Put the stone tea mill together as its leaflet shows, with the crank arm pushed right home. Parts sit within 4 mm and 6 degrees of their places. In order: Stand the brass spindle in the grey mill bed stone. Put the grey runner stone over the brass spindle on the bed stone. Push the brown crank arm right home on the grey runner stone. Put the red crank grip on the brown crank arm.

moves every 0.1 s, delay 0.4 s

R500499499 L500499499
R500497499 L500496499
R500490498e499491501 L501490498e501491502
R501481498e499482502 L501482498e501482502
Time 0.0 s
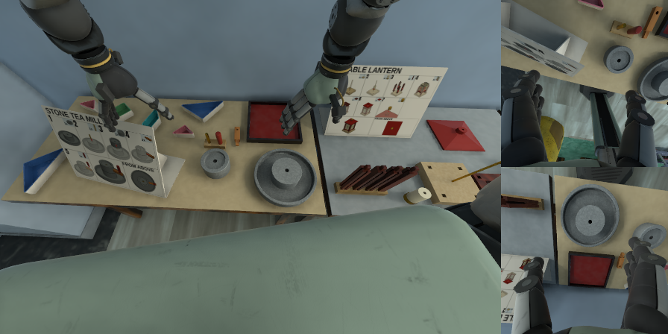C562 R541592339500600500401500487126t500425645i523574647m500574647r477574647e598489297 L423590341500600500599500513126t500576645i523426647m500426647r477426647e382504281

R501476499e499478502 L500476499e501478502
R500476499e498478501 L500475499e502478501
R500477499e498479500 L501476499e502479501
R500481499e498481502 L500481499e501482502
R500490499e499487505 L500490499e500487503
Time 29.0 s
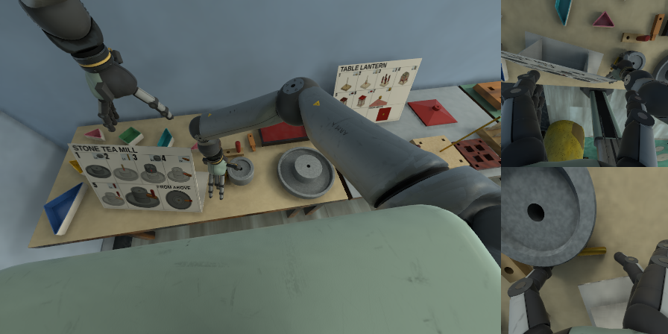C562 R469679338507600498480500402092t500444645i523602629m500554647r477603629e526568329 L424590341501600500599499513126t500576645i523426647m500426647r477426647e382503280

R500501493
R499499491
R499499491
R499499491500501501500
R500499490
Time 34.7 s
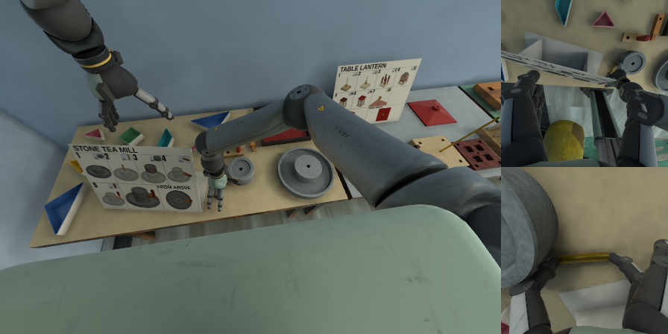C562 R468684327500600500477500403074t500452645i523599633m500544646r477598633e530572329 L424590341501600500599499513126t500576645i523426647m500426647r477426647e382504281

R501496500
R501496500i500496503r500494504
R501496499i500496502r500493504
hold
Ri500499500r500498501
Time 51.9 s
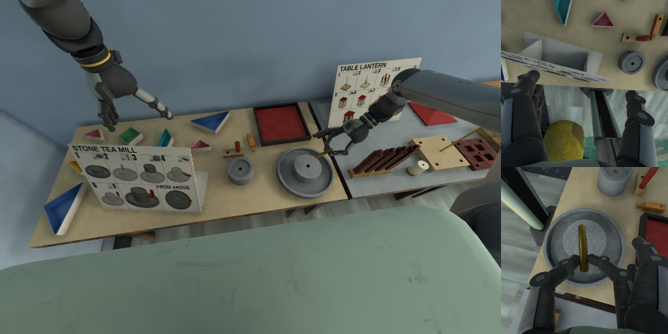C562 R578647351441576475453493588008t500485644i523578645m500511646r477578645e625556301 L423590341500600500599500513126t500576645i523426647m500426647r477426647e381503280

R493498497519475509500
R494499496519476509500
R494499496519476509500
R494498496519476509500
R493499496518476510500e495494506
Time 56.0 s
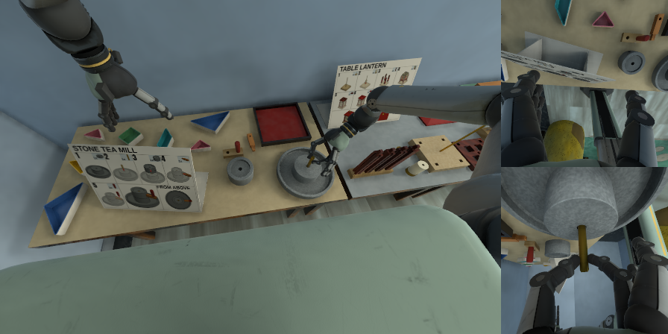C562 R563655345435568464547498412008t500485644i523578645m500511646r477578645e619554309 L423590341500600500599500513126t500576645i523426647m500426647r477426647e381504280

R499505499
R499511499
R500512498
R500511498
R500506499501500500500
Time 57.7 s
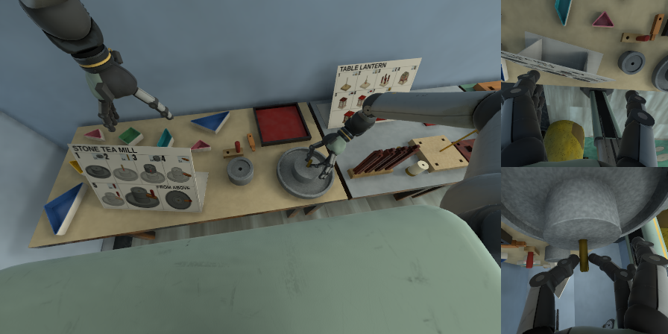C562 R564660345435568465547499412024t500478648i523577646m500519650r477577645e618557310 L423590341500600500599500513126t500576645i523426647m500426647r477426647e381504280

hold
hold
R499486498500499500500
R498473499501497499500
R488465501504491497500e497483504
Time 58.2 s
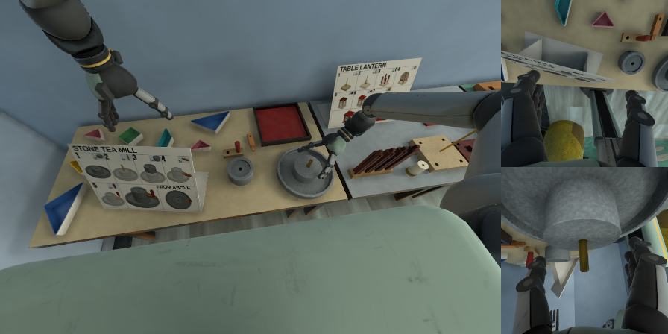C562 R564661345435568465547499412126t500426646i523574647m500573647r477574647e618557310 L423590341500600500599500513126t500576645i523426647m500426647r477426647e381504280

R476466501507486496500
R460477503511480496500
R448490505513475495500
R443497506514474495500
R443498506515474495500
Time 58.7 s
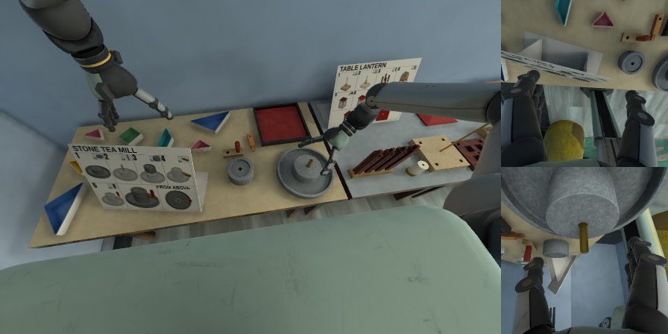C562 R560649346441571462555502417126t500424645i523574647m500574647r477574647e617550311 L423590341500600500599500513126t500576645i523426647m500426647r477426647e381503281

R444498504515474496500
R445498503515474496500
R445498503515474495500
R445498504515475495500
R445499504516475496500
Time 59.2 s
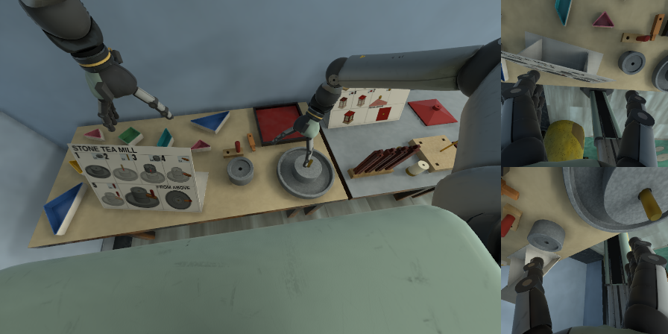C562 R536645349464584460585512448126t500424645i523574647m500574647r477574647e601544324 L423590341500600500599500513126t500576645i523426647m500426647r477426647e382503280

R446500504516474496500e434488507
R448505503515474496500e432492502
R452511502515475497500e436497497
R464524501513478498500e450509496
R477533501511482500500
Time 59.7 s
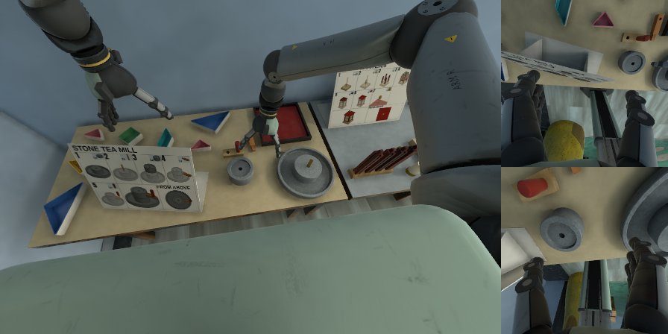C562 R506645353489596474599511500126t500424645i523574647m500574647r477574647e569537335 L424590341500600500599500513126t500576645i523426647m500426647r477426647e382503280

R490532500507488501500e485523500
R499523500504494502500e500525502
R502512500
hold
hold
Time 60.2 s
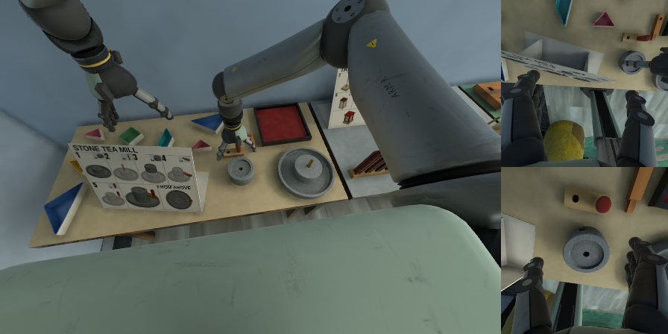C562 R483657355502600498589500547126t500424645i523574647m500574647r477574647e539541334 L424590341501600500599499513126t500576645i523426647m500426647r477426647e383503281

R501499498500500500500
hold
hold
hold
hold
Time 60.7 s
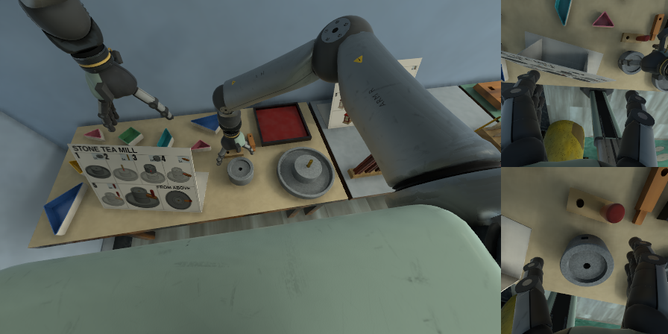C562 R482662355500600500587500549126t500424645i523574647m500574647r477574647e539544335 L424590341501600500599499513126t500576645i523426647m500426647r477426647e382503280

hold
hold
R502499499
hold
hold
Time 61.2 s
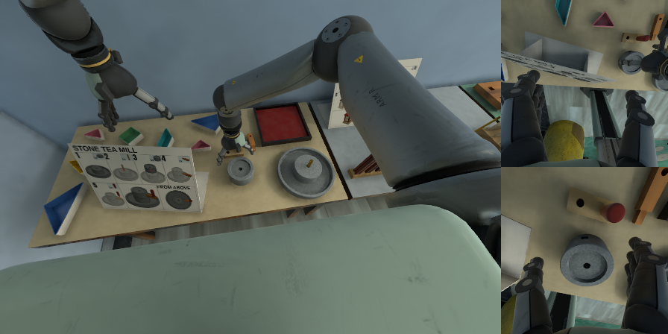C562 R483662355500600500587500549126t500424645i523574647m500574647r477574647e540544335 L424590341501600500599499513126t500576645i523426647m500426647r477426647e382503280

hold
R506506491
R511512483
R514516479
R513517480500499501500
R510517485
R506516491
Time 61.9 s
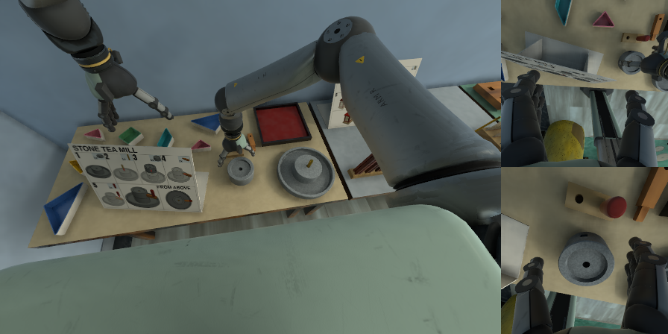C562 R485665352500600500587500549126t500424645i523574647m500574647r477574647e542546335 L424590341501600500599499513126t500576645i523426647m500426647r477426647e382503280

R503510496
hold
hold
hold
R501500499t500502500i500498500m500498500r500498500
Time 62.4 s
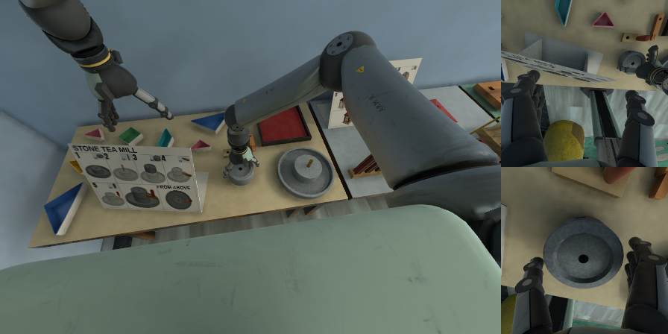C562 R489673346500600500587500550126t500424645i523574647m500574647r477574647e545551336 L424590341501600500599499513126t500576645i523426647m500426647r477426647e382503280

R500501499t500505500i500495500m500495500r500495500
Ri500495500r500495500
Rt500504500i500495500m500496500r500496500
Rt500503500i500496500m500496500r500496500
Rt500503500i500496500m500496500r500496500
Ri500496500m500496500r500496500
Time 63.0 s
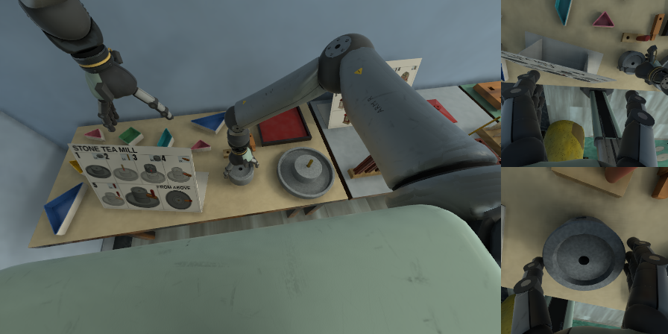C562 R489674346500600500587500550123t500429645i523569647m500570647r477569647e544551336 L424590341501600500599499513126t500576645i523426647m500426647r477426647e382504280

Rt500498500i500496500m500501500r500496500
Ri500496500r500496500
Ri500496500r500496500
Rt500506501i500499500m500498500r500499500
Rt500516503i500495501m500493502r500495501
Rt500525504i500489502m500488503r500490502
Rt500526503i500486502m500486503r500486502
Ri500484502m500485503r500484502
hold
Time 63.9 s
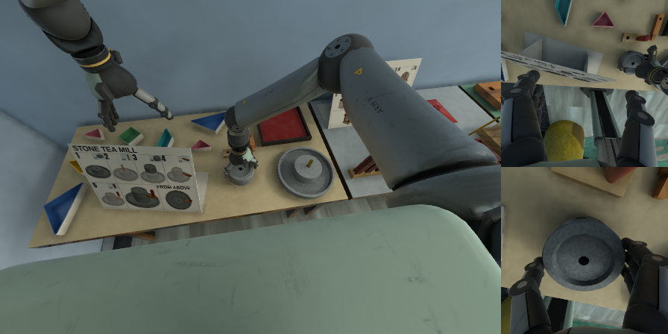C562 R489674345500600500587501550117t500431645i523562647m500566647r477562647e544551336 L424590341501600500599499513126t500576645i523426647m500426647r477426647e382503280

hold
R502499500500500500500m500485502
hold
R501497499
R501495499
R501493499
R501490499
R501484499
R500478499
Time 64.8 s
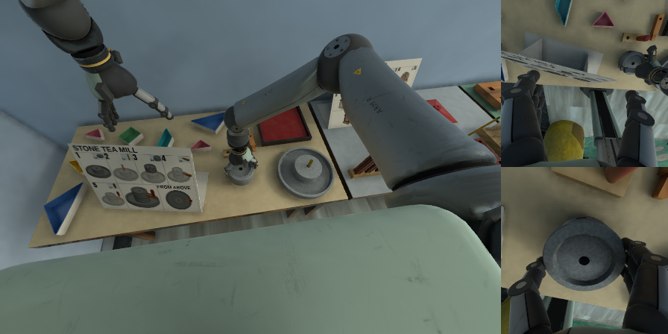C562 R489674345500600500587500550115t500433645i523561647m500565647r477561647e544551336 L424590341501600500599499513126t500576645i523426647m500426647r477426647e382503280

R500474499501500500500
R501466499
R501464499
R501468499t500526503i500487501m500487502r500488501
R501477499
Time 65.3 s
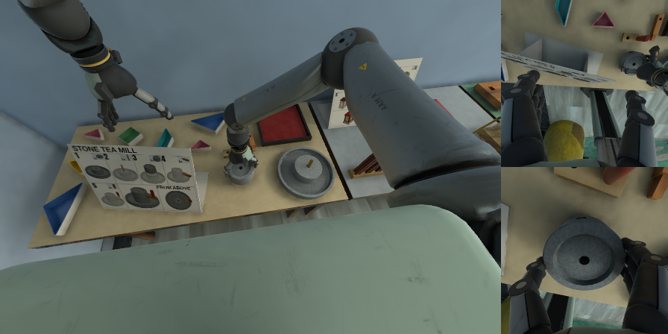C562 R489669345500600500587500550115t500433645i523560647m500565647r477561647e546547335 L424590340501600500599499513126t500576645i523426647m500426647r477426647e382503279

R500482499
R501488499
hold
hold
R504493499500504500500
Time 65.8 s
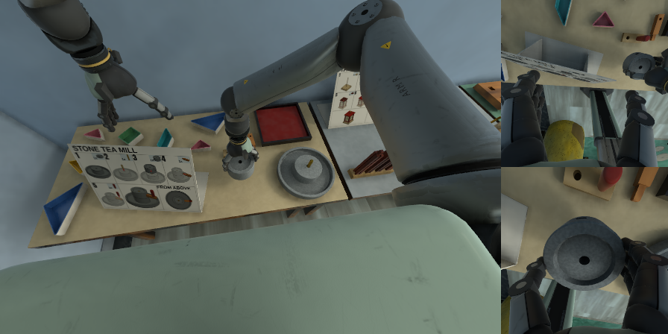C562 R489656345500600501587500550115t500433645i523561647m500566647r477561647e548538335 L424590341501600500599499513126t500576645i523426647m500426647r477426647e382503280

R508491499500508500500
R513488499500511500500
R517487499500515501500
R520486498500519500500
R523484498499522500500
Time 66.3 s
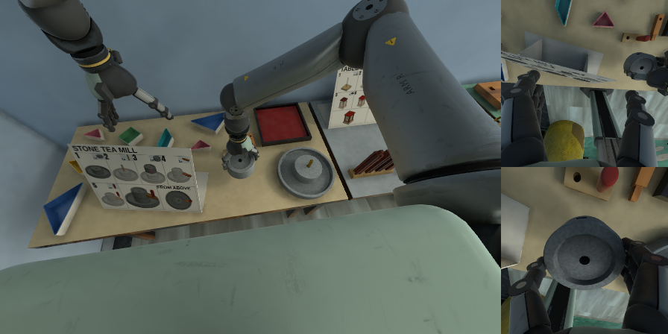C562 R490655345500600500589500546115t500433645i523561647m500566647r477561647e550538335 L424590340501600500599499513126t500576645i523426647m500426647r477426647e382503280

R523483499500522500500
R523484499500523500500e523494497
R523484499499523500500e523497497
R524483499499523500500e524497496
R523483499500523501500e524494494
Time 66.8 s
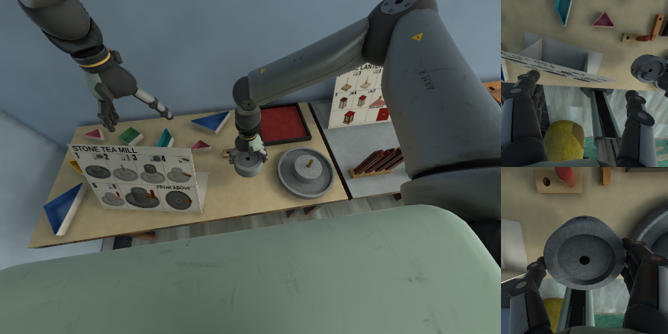C562 R500650345500600500599500514115t500433645i523561647m500566647r477561647e563536335 L424590340501600500599499513126t500576645i523426647m500426647r477426647e382503280

R524484498500523500500e522496494
R524483498500523500500e523495493
R523484498500522501500e523495492
R523485499499522500500e522497492
R524484500499523500500e522497491
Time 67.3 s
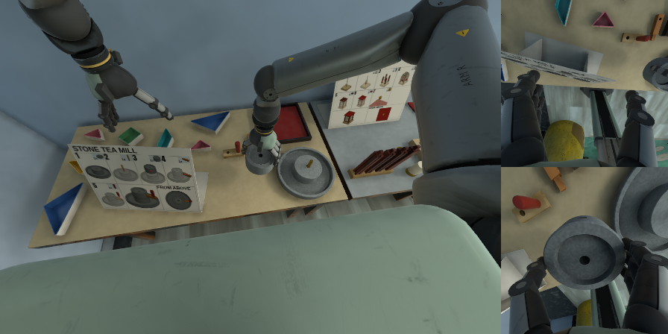C562 R511644345499600500596501473114t500433645i523561647m500566647r477561647e574535333 L424590340501600500599499513126t500576645i523426647m500426647r477426647e382503280

R526486499500522500500e525497489
R530488498500521500500e527498487
R532490498500520500500e527499486
R534492498500519500500e529500484
R536494499500518500500e527502483
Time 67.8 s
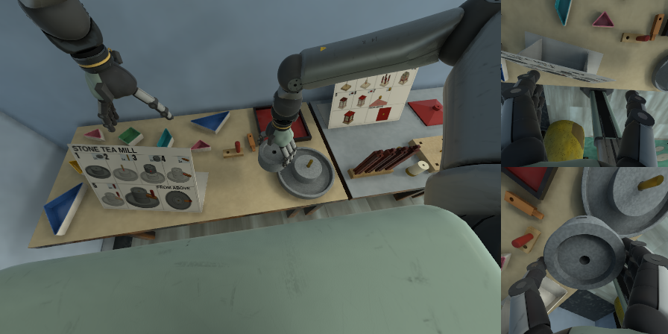C562 R525638345499600500573500431114t500433645i523561647m500566647r477561647e591533327 L424590341501600500599499513126t500576645i523426647m500426647r477426647e382504280

R535496499500516500500e527503482
R534497499500515500500e524503482
R534497498500514500500e523503481
R531496498500513500500e520502482
R527496498500512500500e517503484
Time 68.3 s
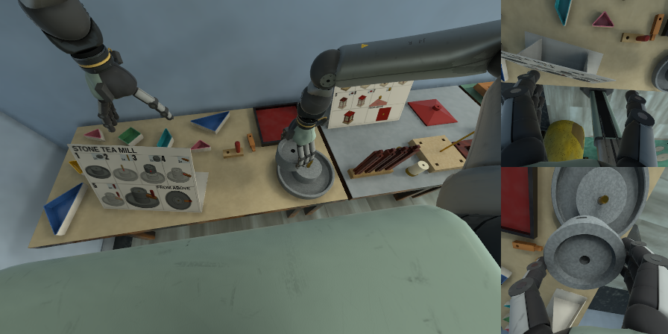C562 R542637345499600500545500411114t500433645i523561647m500566647r477561647e605534320 L423590341500600500599500513126t500576645i523426647m500426647r477426647e381504280

R521496498500509500500e512504488
R514495499501506500500e508499491
R505494499
hold
hold
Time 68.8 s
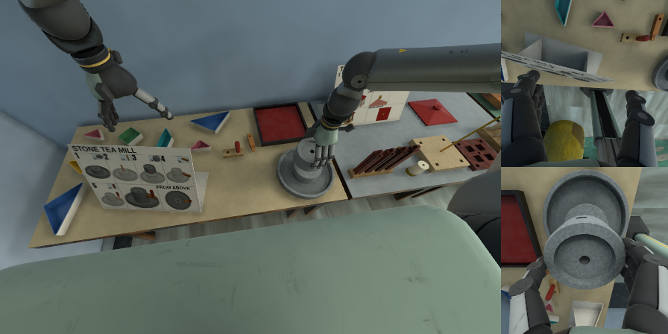C562 R559639345498600500520500402114t500433645i523561647m500566647r477561647e618537309 L423590341500600500599500513126t500576645i523426647m500426647r477426647e381503280

hold
hold
R500494498
hold
hold
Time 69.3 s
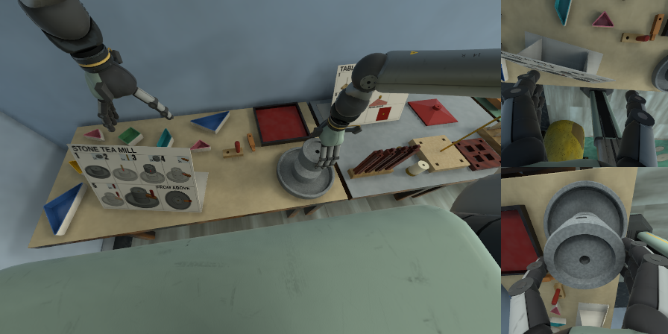C562 R563639345498600501515501401114t500433645i523561647m500566647r477561647e620537306 L423590341500600500599500513126t500576645i523426647m500426647r477426647e381503280

hold
Rm500486503r500486502
R498493499
R497493498
R497493498
hold
R499493499500500500500
